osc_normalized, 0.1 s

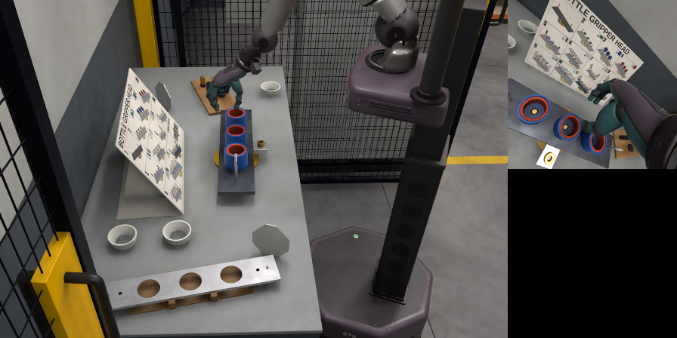R 505 155 213, 0 0 -100, 92 39 0, 44, tips 15 17 125, 23 76 126, 6 76 125, -10 40 66, -22 39 60. Base. Camera -37 1345 1033, 27 -72 -63, -93 -36 0

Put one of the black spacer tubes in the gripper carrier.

[0.067, -0.104, 0.005, 0.001, 0.001, -0.029, 0.10, 0.000, 0.000, 0.000, 0.000, 0.000, 0.000, 0.000, 0.000, 0.000, 0.000, 0.000, 0.000, 0.000, 0.000, 0.000, 0.000, 0.000, 0.000]
